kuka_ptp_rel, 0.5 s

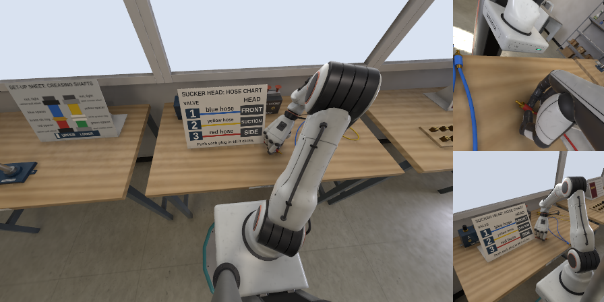R joints 27 31 100 -135 -100 52, 450 -157 834, -2 -2 -100, -60 80 0, 0, tips 25 54 152, 26 82 153, 9 62 91, -14 58 81, -31 59 73. Torso joints 463. Base. Camera 12 149 1518, 56 -5 -83, -10 -100 0

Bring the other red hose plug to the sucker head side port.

PTP_REL {A1 0.03, A2 -1.33, A3 -0.26, A4 0.88, A5 -2.07, A6 1.31}
SET_thumb({thumb_x 0.0, thumb_y 2.0, thumb_z -0.3})
SET_index({index_x 0.5, index_y -2.4, index_z -0.4})
SET_middle({middle_x 0.0, middle_y 1.2, middle_z -1.1})
SET_ring({ring_x 0.2, ring_y 2.8, ring_z -1.9})
SET_little({little_x -0.3, little_y 0.6, little_z -1.0})
